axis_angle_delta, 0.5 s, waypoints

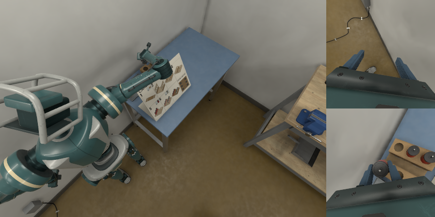R 283 -687 1008, 49 -36 -80, -75 -64 -18, 39. L 225 383 667, 26 22 -94, 76 -65 5, 90. Base. Camera -418 -126 1975, 29 -31 -90, -75 -66 -2

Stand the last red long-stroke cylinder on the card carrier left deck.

right position: 0.5 -10.4 -4.3; rotation: 0.32 0.89 -0.33 16.8; gripper: 3.3
left position: 0.0 0.0 0.0
base: 0.0 0.0 0.0
